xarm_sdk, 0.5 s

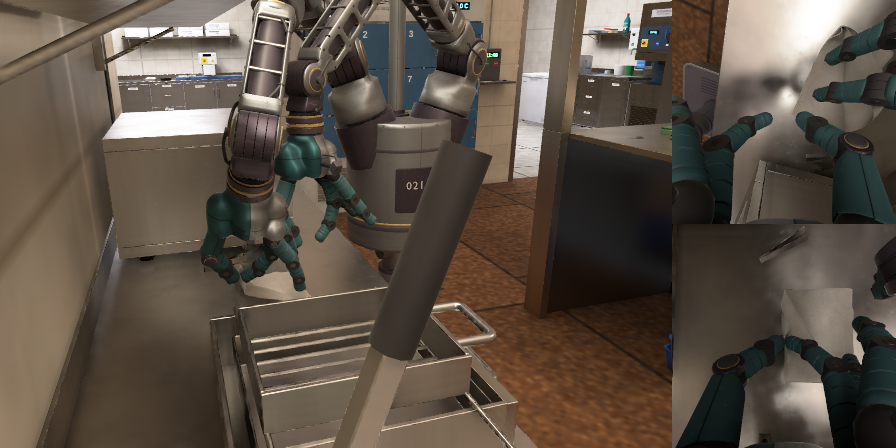R 593 -605 71, -46 -9 -88, -3 100 -9, 0, tips 0 -13 233, 37 125 232, 0 14 236, -37 125 232. L 493 -430 104, 2 -1 -100, 35 -94 1, 40, tips 0 35 232, 37 -159 211, 0 -33 234, -37 -164 207. Camera 1651 -697 525, -91 26 -32, 28 96 -1
right.set_servo_cartesian([592.8, -605.0, 71.4, -174.4, -27.3, 178.9])
right.set_gripper_position(0)
right.move_thumb(0.0, -13.3, 233.0)
right.move_index(36.8, 124.7, 232.3)
right.move_middle(0.0, 13.7, 235.9)
right.move_ring(-36.8, 124.7, 232.3)
left.set_servo_cartesian([492.6, -430.4, 103.7, 179.3, -1.1, 20.7])
left.set_gripper_position(167)
left.move_thumb(0.0, 35.4, 232.0)
left.move_index(36.8, -159.2, 211.1)
left.move_middle(0.0, -32.5, 234.1)
left.move_ring(-36.8, -164.3, 206.7)

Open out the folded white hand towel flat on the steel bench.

right.set_servo_cartesian([593.3, -605.9, 70.4, -174.4, -27.4, 179.0])
right.move_thumb(0.0, 7.9, 222.4)
right.move_index(36.9, 124.4, 232.4)
right.move_middle(0.0, -18.3, 220.0)
right.move_ring(-36.9, 124.4, 232.4)
left.set_servo_cartesian([492.8, -445.2, 95.9, 178.9, -0.8, 22.6])
left.set_gripper_position(170)
left.move_thumb(0.0, 36.0, 231.3)
left.move_index(36.9, -165.4, 205.0)
left.move_middle(0.0, -32.8, 234.2)
left.move_ring(-36.9, -164.3, 206.8)
